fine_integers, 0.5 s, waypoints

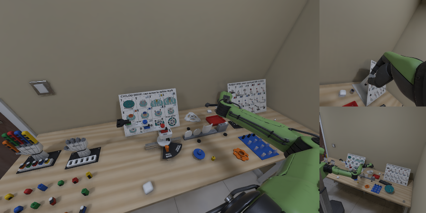R 511 -671 234, 41 -53 -74, 38 -64 67, 2, tips 15 35 124, 16 59 126, 7 45 63, -10 44 55. Base. Head -25 35. Camera 130 -38 621, 74 -35 -57, -42 -91 0
51112,-67120,23428,23336,6809,3457,188,1538,3514,12443,1620,5912,12567,673,4492,6294,-996,4367,5546,0,0,0,-4372,6119

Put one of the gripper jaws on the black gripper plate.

50923,-64534,41215,24095,6324,327,39,1691,4640,12113,1775,4793,12175,671,4495,6289,-994,4374,5548,5,-1,-3,-4374,6120
